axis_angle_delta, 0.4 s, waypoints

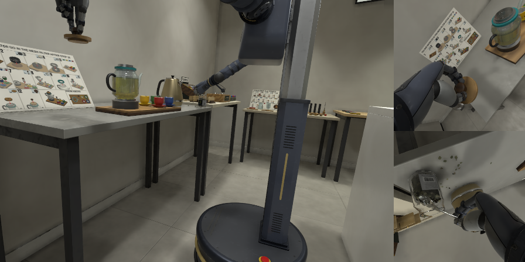R 515 -543 926, 73 -68 -5, 46 54 -71, 0, tips 14 42 125, 24 53 125, 6 55 125, -10 43 56, -22 42 51. L 550 483 1087, 0 0 -100, -90 43 0, 20, tips 15 -29 124, 24 -63 124, 7 -65 125, -10 -43 56, -22 -41 51. Base. Camera -29 1023 931, 31 -93 -19, -94 -33 7

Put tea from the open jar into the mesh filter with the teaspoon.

right position: 0.0 0.0 0.0; thumb: 0.3 1.6 -0.6; index: -0.2 -0.6 -0.3; middle: -0.1 -0.9 -0.4; ring: 0.0 0.0 0.0; little: 0.0 0.0 0.0
left position: 0.0 0.0 0.0; gripper: 0.5; thumb: 0.1 -1.9 -0.6; index: -0.1 0.7 -0.2; middle: 0.0 1.0 -0.4; ring: 0.0 0.0 0.0; little: 0.0 0.0 0.0
